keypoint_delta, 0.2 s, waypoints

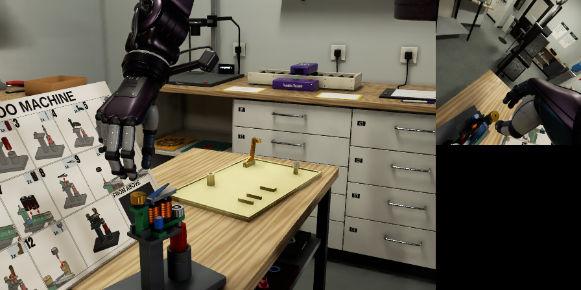R -106 197 603, 0 100 0, -39 0 -92, 30, tips 13 18 104, 19 60 105, 5 61 105, -8 34 56, -18 33 50. Base. Camera 402, 0 27 96, 100 0 0

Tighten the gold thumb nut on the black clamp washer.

R500508498495499494504499500t500500500i500500500m500500500r500500500l500500499 B500500500
